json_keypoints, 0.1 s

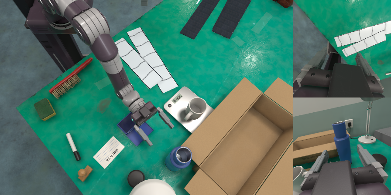R 475 -681 185, 63 -77 -11, -77 -64 0, 94. L 412 -48 271, 0 0 -100, 0 -100 0, 94. Camera 421 -848 908, 0 40 -92, 100 0 0
{"right": {"points": [399.0, -589.3, 198.7, 519.0, -644.8, 185.3, 431.2, -717.5, 185.7]}, "left": {"points": [411.7, -47.8, 390.9, 411.5, -104.6, 270.8, 411.5, 9.4, 271.0]}}

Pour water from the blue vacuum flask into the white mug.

{"right": {"points": [398.5, -589.8, 199.0, 518.7, -644.8, 185.8, 431.2, -717.9, 186.1]}, "left": {"points": [411.5, -47.7, 391.0, 411.5, -104.6, 271.0, 411.5, 9.4, 271.1]}}
